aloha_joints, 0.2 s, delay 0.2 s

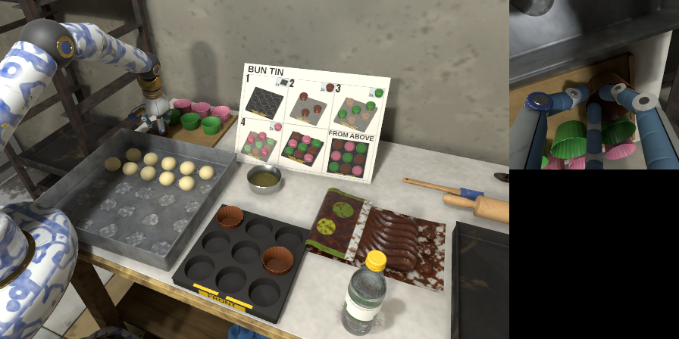R joints -6 60 0 67 14 45 -53, 687 101 48, 15 17 -97, 63 74 23, 15, tips 0 -16 146, 14 8 147, -14 8 147. Torso joints 556. Base. Camera -77 -647 706, 68 35 -64, 44 -90 -3
[-0.102, 1.041, -0.008, 1.163, 0.237, 0.778, -0.919, 0.11, 0.000, -0.016, 0.146, 0.014, 0.008, 0.147, -0.014, 0.008, 0.147, 0.556, 0.000, 0.000, 0.000]

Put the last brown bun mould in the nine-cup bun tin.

[-0.102, 1.042, -0.008, 1.161, 0.237, 0.778, -0.918, 0.02, 0.000, -0.010, 0.146, 0.007, 0.004, 0.146, -0.007, 0.004, 0.146, 0.556, 0.000, 0.000, 0.000]
